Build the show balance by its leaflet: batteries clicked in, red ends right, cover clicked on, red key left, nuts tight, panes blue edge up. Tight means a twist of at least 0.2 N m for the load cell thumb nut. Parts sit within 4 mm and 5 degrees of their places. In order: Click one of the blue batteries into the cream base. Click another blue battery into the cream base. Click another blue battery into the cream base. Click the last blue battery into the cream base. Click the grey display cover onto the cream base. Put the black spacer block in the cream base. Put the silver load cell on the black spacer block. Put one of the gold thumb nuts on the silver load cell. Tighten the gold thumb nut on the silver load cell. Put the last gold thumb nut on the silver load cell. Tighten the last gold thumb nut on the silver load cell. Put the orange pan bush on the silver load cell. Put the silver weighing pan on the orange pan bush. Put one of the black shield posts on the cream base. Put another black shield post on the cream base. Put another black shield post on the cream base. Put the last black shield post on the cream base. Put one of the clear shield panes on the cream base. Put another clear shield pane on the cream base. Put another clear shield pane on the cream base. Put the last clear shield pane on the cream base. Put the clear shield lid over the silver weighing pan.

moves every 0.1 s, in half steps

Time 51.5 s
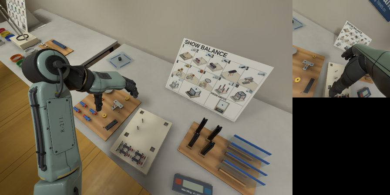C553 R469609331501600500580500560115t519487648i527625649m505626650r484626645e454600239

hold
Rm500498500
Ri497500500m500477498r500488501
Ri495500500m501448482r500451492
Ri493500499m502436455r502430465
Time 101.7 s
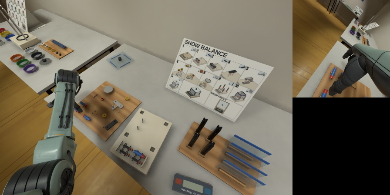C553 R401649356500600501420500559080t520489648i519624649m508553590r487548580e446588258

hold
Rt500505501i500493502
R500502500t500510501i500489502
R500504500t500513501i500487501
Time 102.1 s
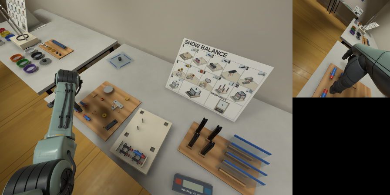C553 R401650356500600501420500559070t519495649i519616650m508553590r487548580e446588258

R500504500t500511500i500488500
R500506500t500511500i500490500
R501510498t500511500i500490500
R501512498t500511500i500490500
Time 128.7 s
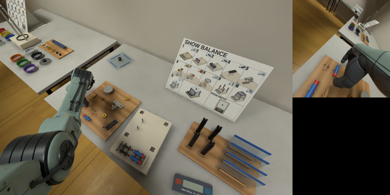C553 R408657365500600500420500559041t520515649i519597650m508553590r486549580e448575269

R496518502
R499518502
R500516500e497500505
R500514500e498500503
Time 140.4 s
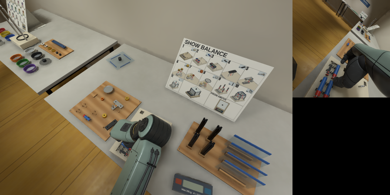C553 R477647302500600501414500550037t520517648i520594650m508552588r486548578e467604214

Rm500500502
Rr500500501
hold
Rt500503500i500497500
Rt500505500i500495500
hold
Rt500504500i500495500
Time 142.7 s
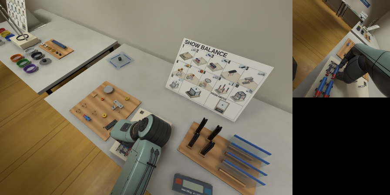C553 R477647302500600501414500550006t520537648i521571650m508553589r486548580e467604215

Rt500504500i501495500
Rt500504500i501495500
Rt500504500i501495500
Rt500504500
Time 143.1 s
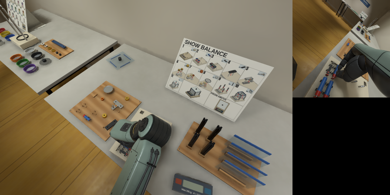C553 R477647302500600501414500550000t520542648i522564651m508553589r486548580e467604215

Rt500504500
Rt500504500
Rt500504500
R500502500t500505500
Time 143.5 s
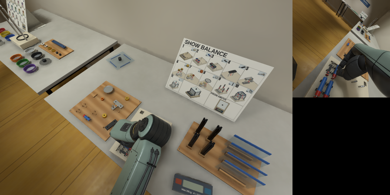C553 R477647302500600501414500550000t520546649i523563651m508553589r486548580e467604215

Rt500501500i500498500
R499502502t500505498i501494498m500500499r500500499
Rt500507497i501491497m500500496r500500496
hold
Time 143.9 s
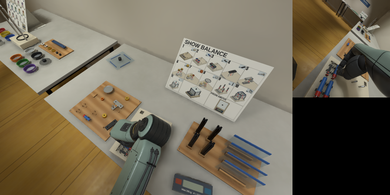C553 R477648302500600501414500550000t520547648i523562650m508553588r486548578e467604215

Rm500500496r500500496
R498502499t501507498m500500496r500500497
Rm500500496r500500497
Rm500500496r500501497
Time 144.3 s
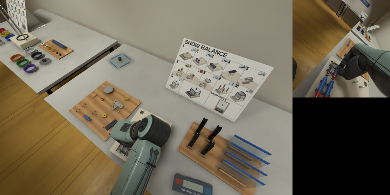C553 R476648302500600501414500550000t519547648i522562650m508553583r486548574e467604214

Rm500500496r500501497
Rm500500496r500501497
Rm500500497r500501497
Rm500501497r500501497
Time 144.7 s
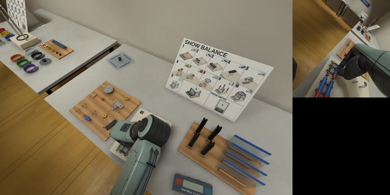C553 R476648302500600501414500550000t519547648i522562650m508553578r486550570e467604214

R500502500r500501498
R500506500r500502499
R500506500
R500506500
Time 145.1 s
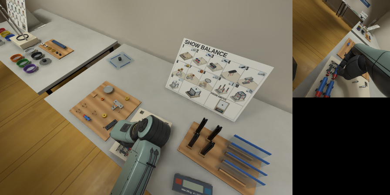C553 R476649302500600501414500550000t519547648i522561650m508554576r486552568e467604214

R502506501
R502508501
R500512500
R500514500
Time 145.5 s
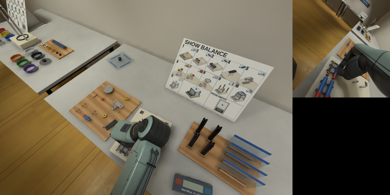C553 R476649302500600501414499550000t519547649i523561650m508554576r486552568e467604214

R502500501500500500500
hold
hold
hold
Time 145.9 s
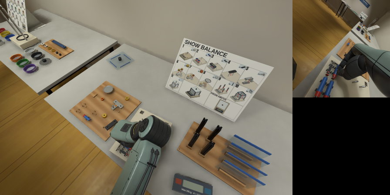C553 R476649302500600501414499550000t519547649i523561650m508554576r486552568e467604214

hold
R500502500
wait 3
R501504498
hold
R501504498498500499500
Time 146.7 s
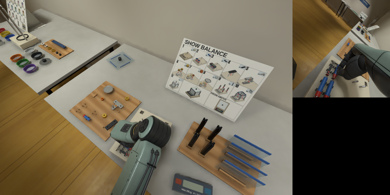C553 R476649302500600502414499550000t519547649i523561650m508554576r486552568e467604214

hold
R504504498
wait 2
R503502499
hold
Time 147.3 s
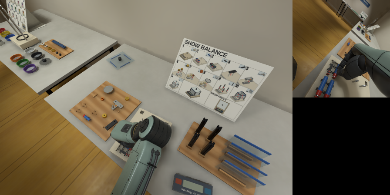C553 R477649302500600501414500550000t519547649i523561650m508554576r486552568e467604215

R501502498
R501502498
hold
R500500500
hold
R499498502
R496494502
R492492505
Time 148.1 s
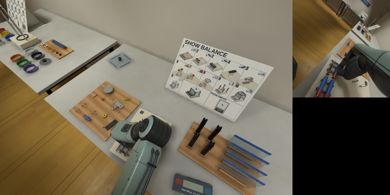C553 R477649302500600501414500550000t519547649i523561650m508554576r486552568e467604214

R488492507
R485496509
R484498511
R484500511
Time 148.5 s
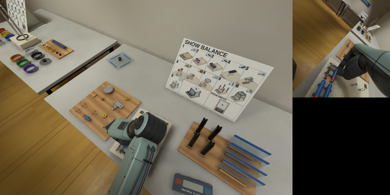C553 R474648304501600501414500550000t519547649i523561650m508554576r486552568e467604215

R485502509
R486502507
R491502506
R496504502
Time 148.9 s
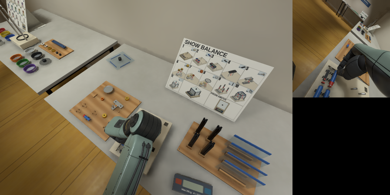C553 R471648305501600501414500550000t519547649i523561650m508554576r486552568e466604216

hold
hold
R499500502
R500500500
hold
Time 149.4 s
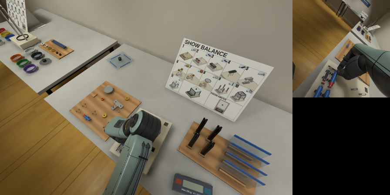C553 R471649305500600501414500550000t519547649i523561650m508554576r486552568e466604216

R503502499
R504504498
R504504498
hold
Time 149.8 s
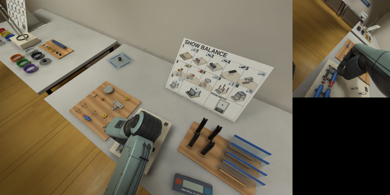C553 R471649305500600501414500550000t519548648i522562650m508554576r486552568e466604216

R504506498
hold
R504508498
R504510498
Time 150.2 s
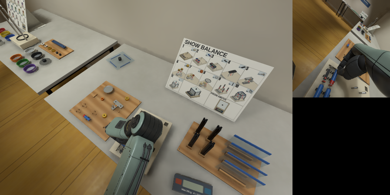C553 R472649305500600501414500550000t519549648i522562650m508554576r486552568e466604216

R505510496
R499500502
hold
R499502502
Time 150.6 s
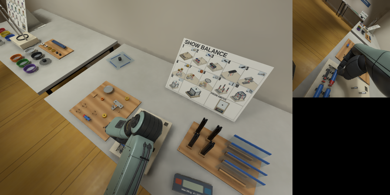C553 R472649305501600501414500550000t519548648i522562650m508554576r486552568e466604216

hold
hold
hold
R497500501
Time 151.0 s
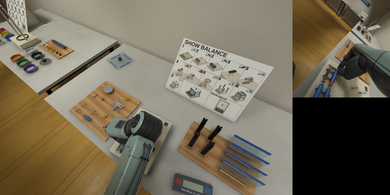C553 R471649305501600501414500550000t519548648i522562650m508554576r486552568e466604216

R494498501
R492496502
R488496504
R483498508
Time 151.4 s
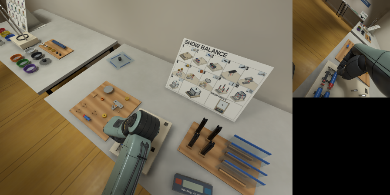C553 R469648306501600501414500550000t519548648i522562650m508554576r486552568e466604216

R482502510
R485506509
R486508507
R492512505
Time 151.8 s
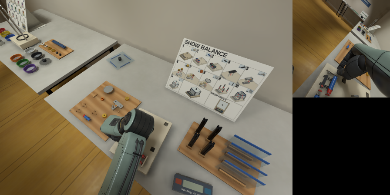C553 R466650308501600501414500550000t519548648i522562650m508554576r486552568e465604216

R497514501
R500512500
R500508500
R500504500
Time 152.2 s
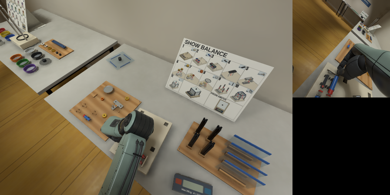C553 R466652308500600501414500550000t519548648i522562650m508554576r486552568e465604216

R500502500
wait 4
R501500498
R502500497
R504500498
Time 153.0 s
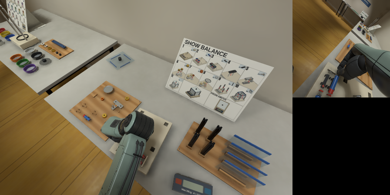C553 R466652308500600501414500550000t519548648i522562650m508554576r486552568e465604216

hold
R503500499
hold
R501500498
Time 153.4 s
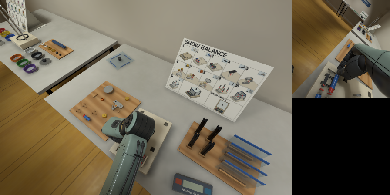C553 R466652308500600501414500550000t519548648i522562650m508554576r486552568e465604216

R504500498
hold
hold
R503500499
R504500498
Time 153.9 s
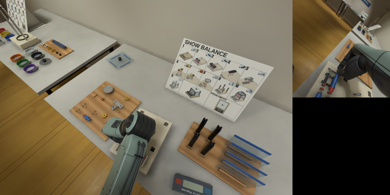C553 R467652307500600501414500550000t519548648i522562650m508554576r486552568e465604216

R504500498
R504500498
R505500496
R500500500
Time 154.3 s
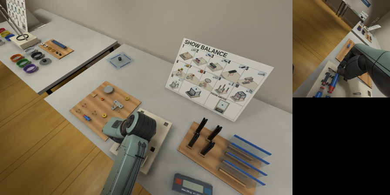C553 R467652307500600501414500550000t519549648i522563651m508554576r486552568e465604216

hold
hold
hold
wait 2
R501498498
